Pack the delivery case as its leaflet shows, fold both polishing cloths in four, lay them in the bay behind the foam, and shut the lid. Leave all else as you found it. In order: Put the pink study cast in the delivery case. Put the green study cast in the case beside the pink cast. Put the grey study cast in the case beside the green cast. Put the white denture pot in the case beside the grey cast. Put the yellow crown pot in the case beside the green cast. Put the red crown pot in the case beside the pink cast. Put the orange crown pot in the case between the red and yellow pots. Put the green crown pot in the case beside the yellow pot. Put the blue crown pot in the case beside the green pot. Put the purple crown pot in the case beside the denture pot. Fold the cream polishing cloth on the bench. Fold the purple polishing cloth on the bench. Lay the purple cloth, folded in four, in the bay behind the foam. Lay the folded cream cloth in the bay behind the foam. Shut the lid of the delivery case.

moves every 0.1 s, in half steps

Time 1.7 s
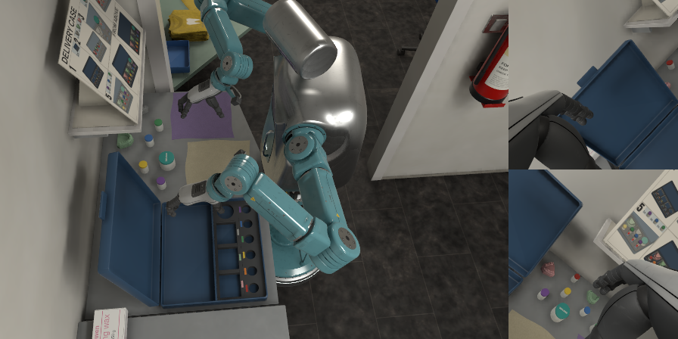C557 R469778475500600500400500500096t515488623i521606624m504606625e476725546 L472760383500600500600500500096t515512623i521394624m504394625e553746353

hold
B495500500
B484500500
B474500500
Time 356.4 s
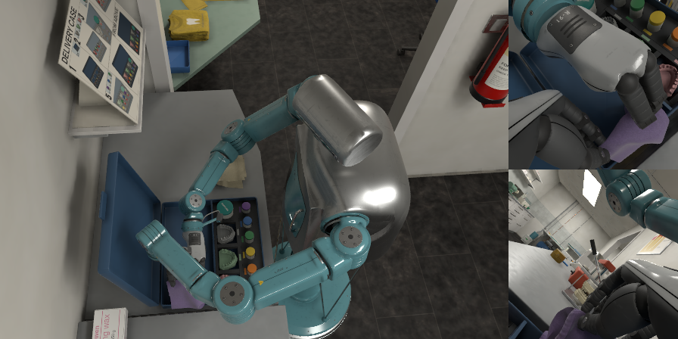C557 R470833366501577437510437423000t515538625i520555625m504549627e498809477 L451834364510577438504437422001t515466624i521450625m504450625e497770330

R499514523 L499514523
R497514526 L497514524
R497514526 L497514526501500502500
R497516526 L497516526
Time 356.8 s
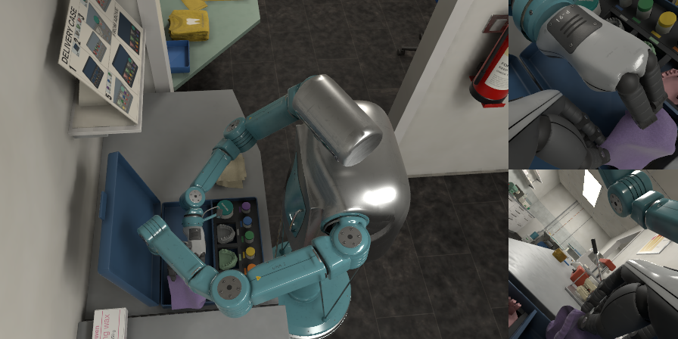C557 R470836371501577437510437423000t515538625i520555625m504549627e499811481 L451836369510577438504437422001t515466624i521450625m504450625e496772334

R499516523502500499500e501500518 L497516524502500501500
R498516521504500499500 L498516521504500501500
R498516521506500500500 L498516521504500501500
R498516521506500500500 L498516521504500501500
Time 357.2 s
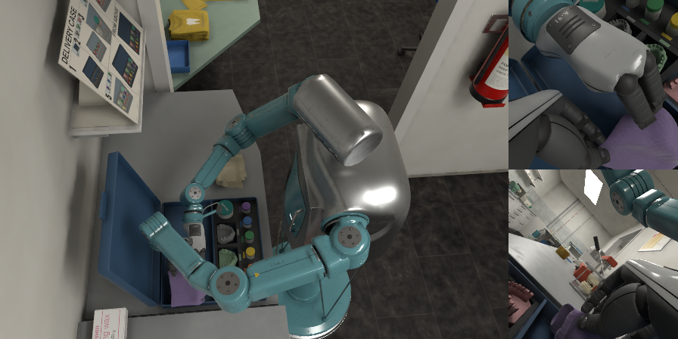C557 R469840376502579439510439422000t515538625i520555625m504549627e500811485 L450840375510579439504439421001t515466624i521450625m504450625e495774338

R496516522506500500500 L498516521506500500500
R498518521506500500500 L498516521507500502500
R498520521506500500500 L498518520507500502500
R498520521507500502500 L498518520506500500500
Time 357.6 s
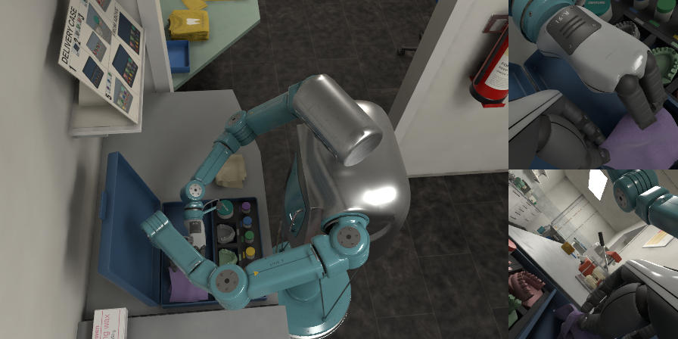C557 R469844381501582442510442419000t515538625i520555625m504549627e500811488 L450844379509582443505443418001t515466624i521450625m504450625e495776340

R498520520507500502500 L498518520506500500500
R500518519506500500500 L498518521509500501500
R498518520508500500500 L498518520509500501500
R498518520508500500500 L497518518506500500500
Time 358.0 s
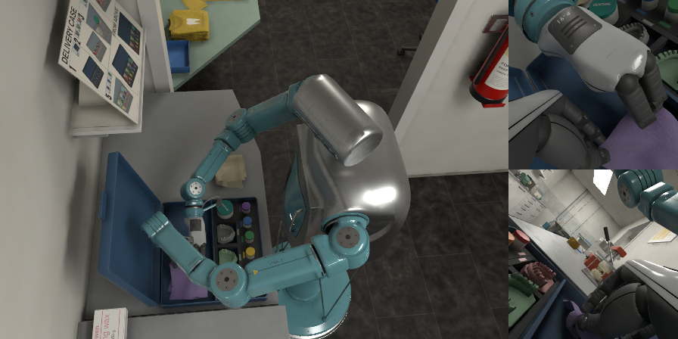C557 R468848385501585447511447416000t515538625i520555625m504549627e500810490 L449848384509585448505447415001t515466624i521450625m504450625e495779342

R498516515506502500500 L498516513506500500500
R499512511504502501500 L499512509
R501506504502500501500 L499506504502500501500
hold
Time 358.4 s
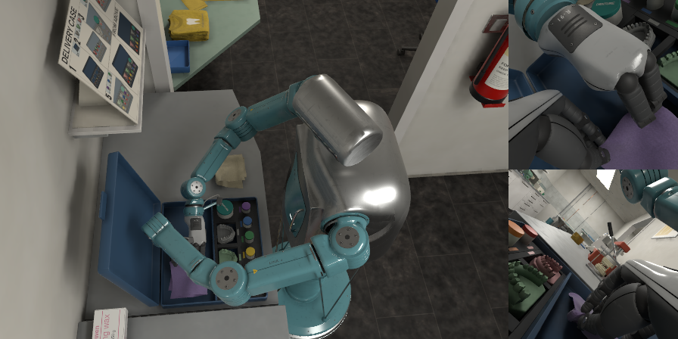C557 R468851388500586450510450414000t515538625i520555625m504549627e500810492 L449850386509586450505450414001t515466624i521450625m504450625e495781343

R500500500
hold
hold
R499504502502500499500 L499504502502500499500
R500508506504500501500 L500508506504500499500
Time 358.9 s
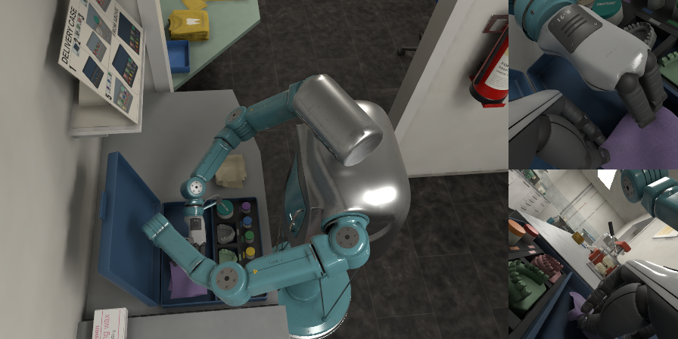C557 R468851388500587450510451414000t515538625i520555625m504549627e500810492 L449851386509587451505451413001t515466624i521450625m504450625e495781343

R499512511506500500500 L500512513506500500500
R500512513506500500500 L498514515507500502500
R498514515508500500500 L498514515509498501500e499504504
R500514515509500501500 L498514515508498500500
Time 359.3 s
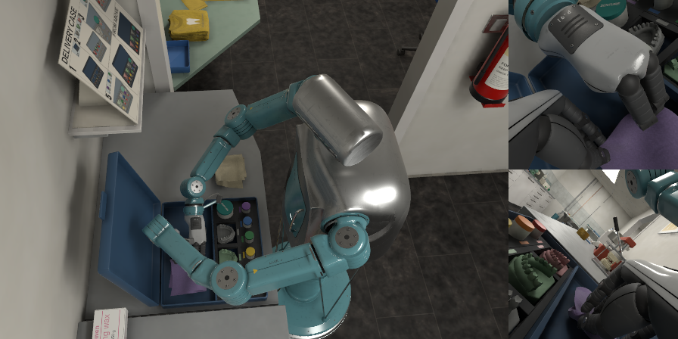C557 R468854391500589455510455411000t515538625i520555625m504549627e499809493 L449854390509589456506456411001t515466624i521450625m504450625e495783344

R500510513 L500510513506500500500
R500506508504500501500 L501508510
R499504504 L499504504
hold
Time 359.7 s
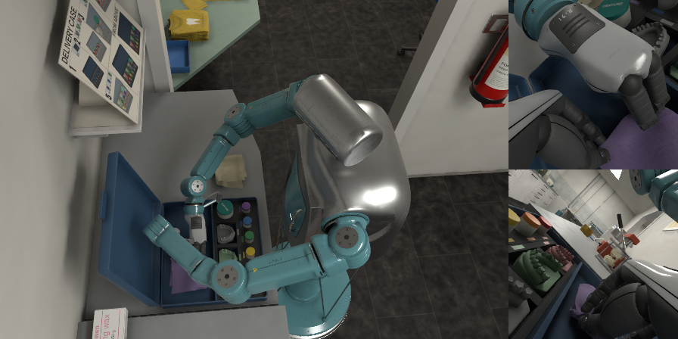C557 R468855393499591458511458410000t515538625i520555625m504549627e499808494 L449855391509590458506457410001t515466624i521450625m504450625e496784346

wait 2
R501498502t501510497i500497499m501497498 L501498502t500492498i500503499m501500500
R499496504t500499499i501505500m500507499 L499498504t500500499i500493500m500491500
Rt500488500i501514501m500515500 Lt500510500i500485500m500484500
Rt500483500i500517501m500517500 Lt500514500i500480500m500481500
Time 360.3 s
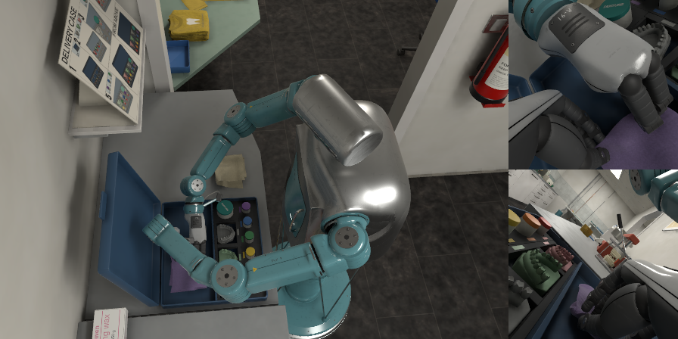C557 R468855393499591458511458410006t515536624i521560625m504555626e499808495 L449855392509590458506457410009t515467624i521444625m504442625e495784346

Rt500485500i500513500m500513499 L500498500i500483500m500486501
Rm500510499 Li500491500
hold
Lm500499500
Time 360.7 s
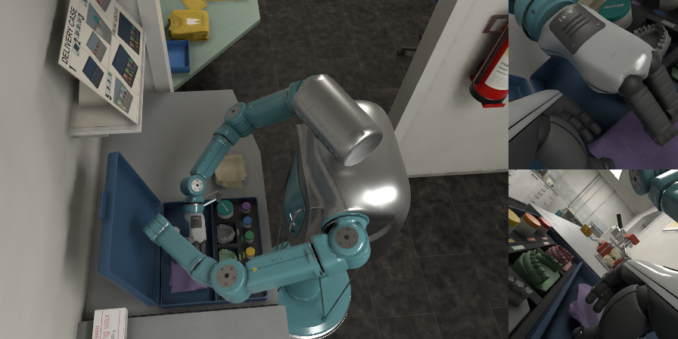C557 R468855393499591458511458410035t515522624i521572625m504571625e499808495 L449855392509590458506457410035t515479624i521428625m504428626e495783346

hold
hold
hold
R501494502e494492508 L501494502
R502486506 L499488504
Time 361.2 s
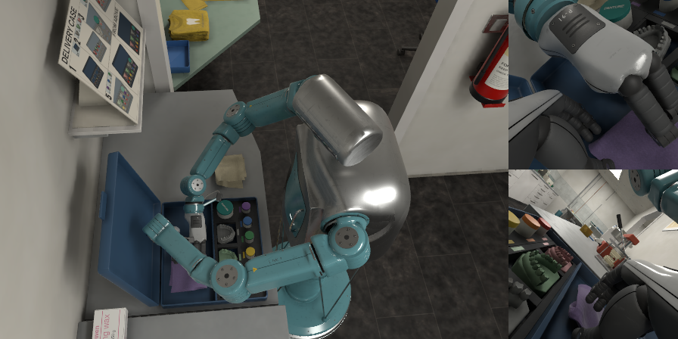C557 R468854393499591458511458410036t515521624i521573625m504572625e499808495 L449855392509590458506457410036t515479624i521428625m504428625e495783346

R500480508 L499482509
R499476511 L497476511
R500474513 L497474511
R500474513 L497474511
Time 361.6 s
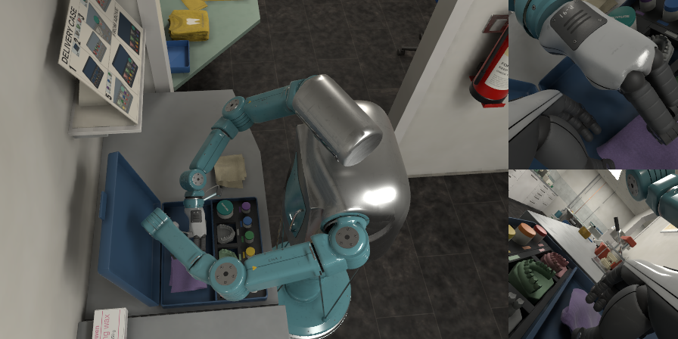C557 R468849396499591458511458410036t515521624i521573625m504572625e497805498 L448849394509590458506457410036t515479624i521428625m504428625e494781346

R500476513 L497476511
R499476511 L497474511
R499476511 L498474513
R499476511 L498476513
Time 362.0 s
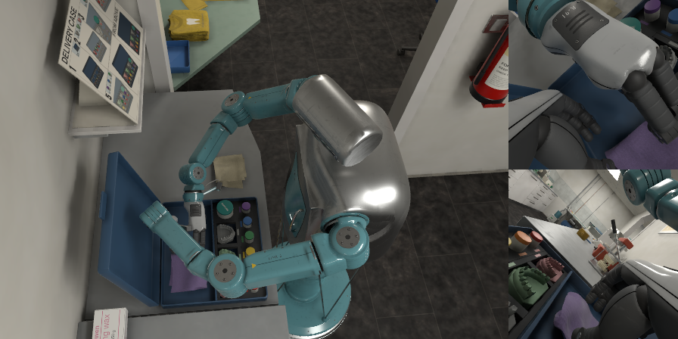C557 R468844398499591458511458410036t515521624i521573625m504572625e497803502 L448844397509590458506457410036t515479624i521428625m504428625e494779348

R501480510 L499482509
R500486508 L498486507
hold
R500498500
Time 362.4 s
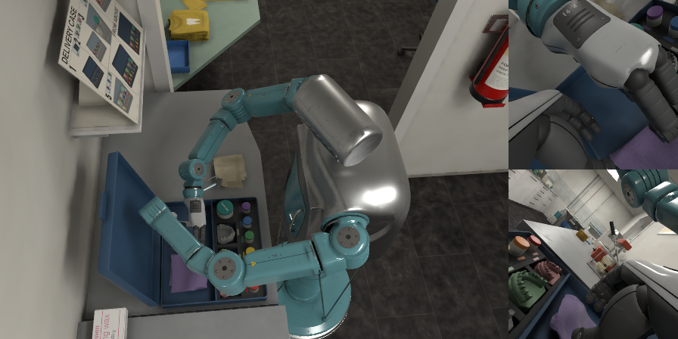C557 R468841400499591458511458410036t515521624i521573625m504572625e496801504 L447842398509590458506457410036t515479624i521428625m504428625e493777349

hold
hold
B500496500
B499485498
B498470496
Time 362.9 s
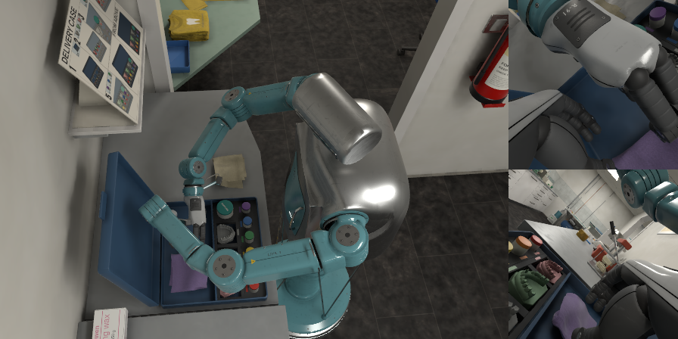C557 R468841403499591458510458410036t515521624i521573625m504572625e496801506 L447842402509590458506458410036t515479624i521428625m504428625e493777351

B497456495
B497447494
B496444493
B496446493
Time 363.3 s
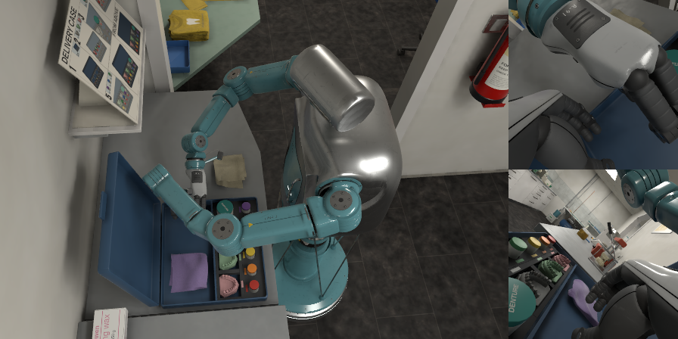C557 R467841429498591458509458410036t515521624i521573625m504572625e498801529 L446842429508590458504457410036t515479624i521428625m504428625e491778374

B497453494
B498465496
B499480498
hold
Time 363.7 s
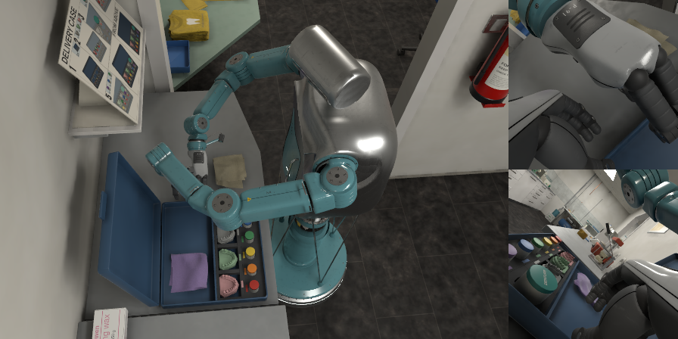C557 R467841445498590457508458410036t515521624i521573625m504572625e499801547 L446842444507590457503457410036t515479624i521428625m504428625e490777392

hold
hold
hold
hold
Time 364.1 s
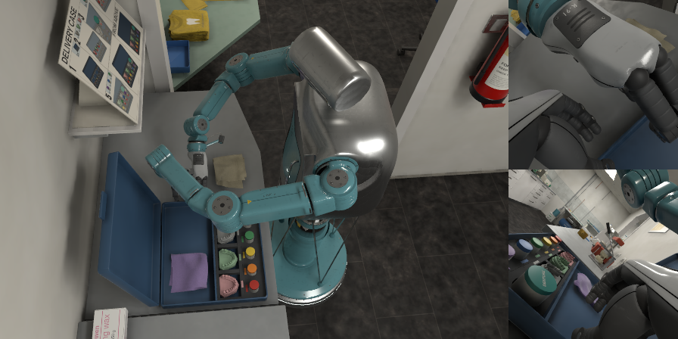C557 R467841443498591458508458410036t515521624i521573625m504572625e499801546 L446842443507590458503457410036t515479624i521428625m504428625e490777391

hold
hold
hold
hold
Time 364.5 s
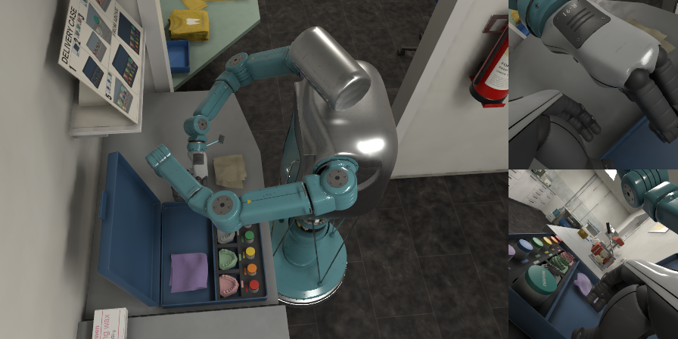C557 R467841443498591458508458410036t515521624i521573625m504572625e499801546 L446842443507590458503457410036t515479624i521428625m504428625e490778392

R510496512504500501500 L509496510504498501500
R518490524509498501500 L519490521509498501500
R528486537513496500500 L529486535513496500500
R535486548517496501500 L536484543517494501500
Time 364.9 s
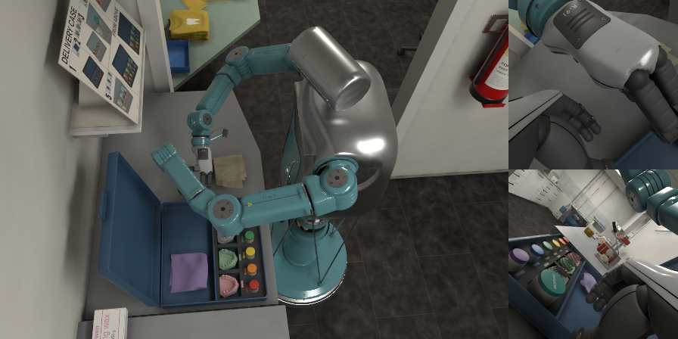C557 R471839449498593464509465407036t515521624i521573625m504572625e499798551 L451839448508593464505464407036t515479624i521428625m504428625e491778389

R539486551517496501500 L540486548519494500500
R539490553517496501500 L540490550519494500500
R539494553517496501500 L540494550517494501500
R537496553517496501500 L539498551517494501500
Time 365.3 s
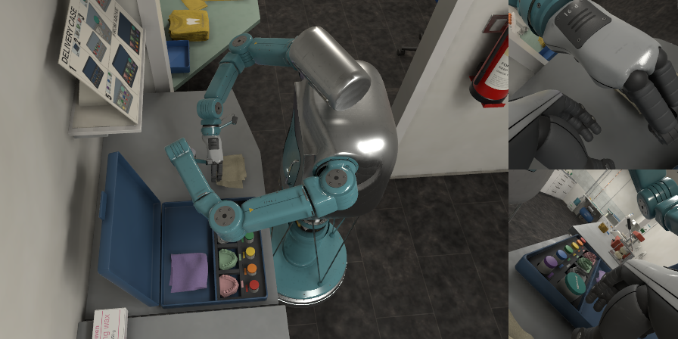C557 R479837461497597476512477404036t515521624i521573625m504572625e501792561 L459838459508597477510476403036t515479624i521428625m504428625e492781386

R537500553515496502500 L539502551517494501500
R537504553515496500500 L539504551515494502500
R536508556515496500500 L539508551515494502500e504514505
R536512556515496502500 L539512551513496502500
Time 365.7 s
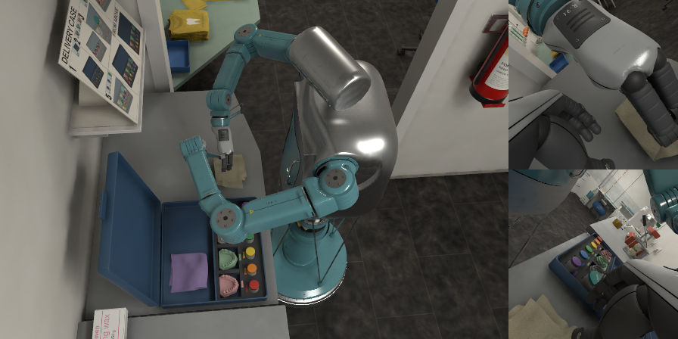C557 R487838473496599487515487402036t515521624i521573625m504572625e505788569 L468839471507599488514487402036t515479624i521428625m504428625e493784386

R535518554513496502500 L537516552513496502500
R533522553513496500500e525484534 L537520552513496502500
R533524553513496500500 L534524550511496503500
R530524549511496501500 L531526547511496501500
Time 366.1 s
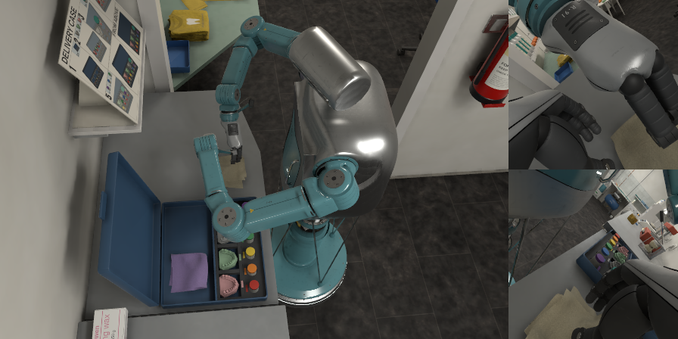C557 R494843485495600495518496402036t515521624i521573625m504572625e511785576 L475843482506600497517496402036t515479624i521428625m504428625e495789390

R523522541509498501500 L524522537509496501500
R515516529 L518516526
R508508512502498501500 L510508512502498501500
R503504503502498499500
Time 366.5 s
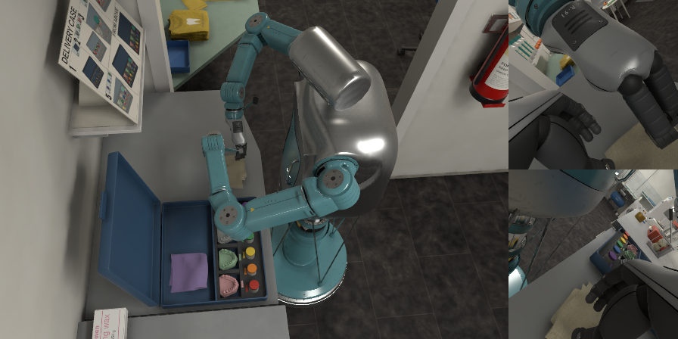C557 R497846490494600498519499402036t515521624i521573625m504572625e515784580 L478846487505600500519499402036t515479624i521428625m504428625e496793393

hold
L498500501
L500502500
R500506500 L500506500
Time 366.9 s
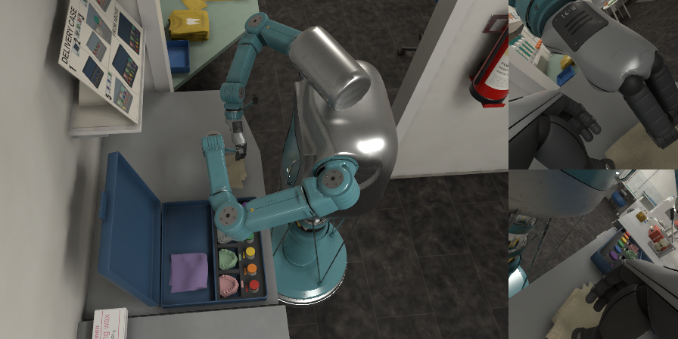C557 R497846490495600499519500402036t515521624i521573625m504572625e515784580 L478846487505600501519500402036t515479624i521428625m504428625e496793392

R499512498 L499514498
R499520498 L500520500
R500524500 L502526499
R500526500500498500500 L502528499
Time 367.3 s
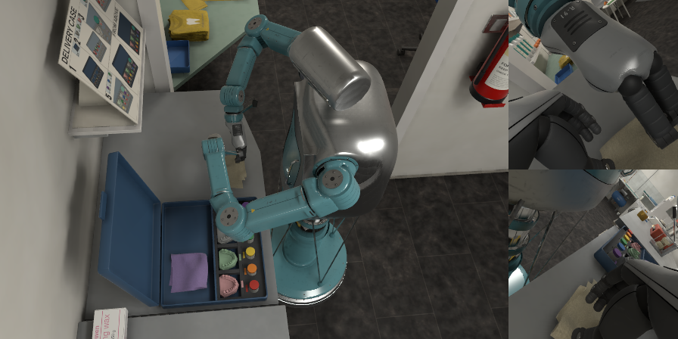C557 R497851490495600499519500402036t515521624i521573625m504572625e515786579 L478851486505600500519499402036t515479624i521428625m504428625e497795393

R500526500 L500528500500498500500
R498528501 L502526499
R498526501 L501526498
R499520498 L499520498
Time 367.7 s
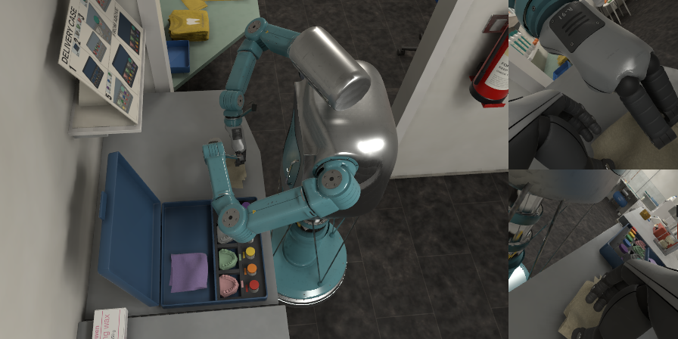C557 R497856490495600499520500402036t515521624i521573625m504572625e515788578 L478857486505600501520499402036t515479624i521428625m504428625e498798393

R499514498500498500500 L500514500
R500508500
L500504500
hold
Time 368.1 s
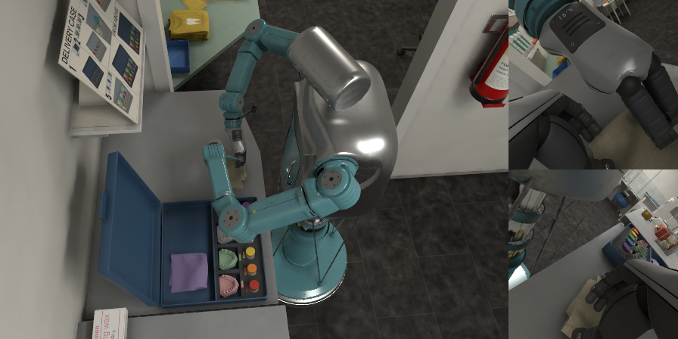C557 R497858490495600499521500402036t515521624i521573625m504572625e515789577 L478858486505600501520500402036t515479624i521428625m504428625e499799393

hold
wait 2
R500506500 L500504500
R500510500 L500510500
R500514500 L502514499
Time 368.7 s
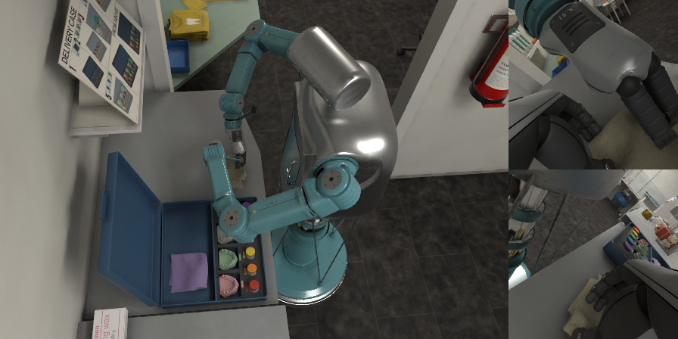C557 R497859490495600499521500402036t515521624i521573625m504572625e515790577 L479859486505600501520499402036t515479624i521428625m504428625e499799394

R500512500 L502514499
R499510498 L500512500
R498508501 L500510500
L500508500t500499501
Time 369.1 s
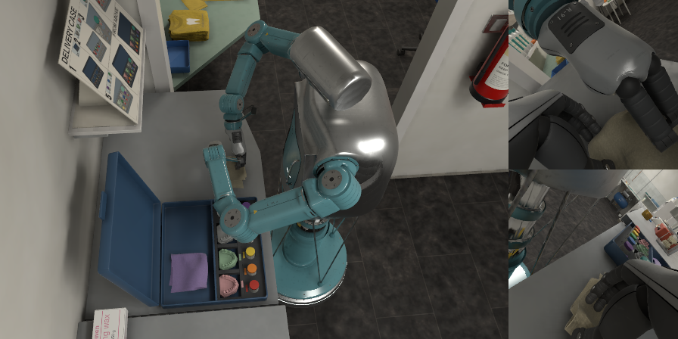C557 R497860489495600498521499402035t515521624i521572625m504572625e515790577 L479860486505600501520500402037t515480624i521428625m504427625e500800394

Ri500501501
R499506502 Lt500498501
L499508498
L499506498
Ri500502501 Lt500497499
R499506502
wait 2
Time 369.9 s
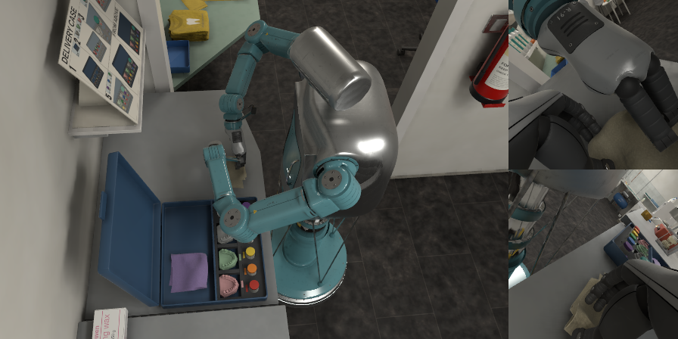C557 R497860489495600498521499402036t515521624i521572625m504572625e515790577 L479860486505600500520499402037t515479624i521428625m504427625e499800394

Ri500503500
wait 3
R499506502498500501500 L500506500499500498500
R499506502494500500500 L500508500498498499500
R499508502493502498500 L498508501495498497500t501497500
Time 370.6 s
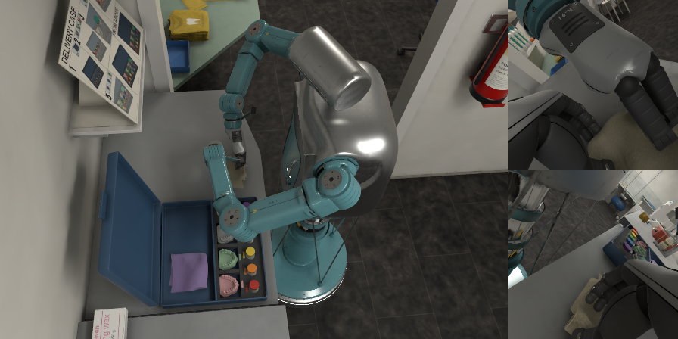C557 R497860489495600496521497402036t515521624i521572625m504572625e516790577 L479860486506600499521498402037t515479624i521428625m504427625e499800395

R499506502493502498500 L498506501493500498500
hold
R498506501
hold
L499508498
